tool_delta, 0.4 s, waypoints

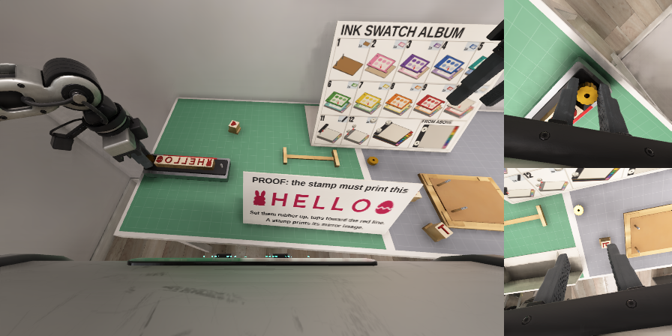R 373 178 246, 0 100 0, 100 0 -3, 47. L -282 370 251, 0 100 0, -44 0 90, 24. Base. Head 0 59. Camera 419, 0 86 52, 100 0 0

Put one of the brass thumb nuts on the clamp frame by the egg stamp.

R500499499500500500500 L499502500500500541494 B500500500
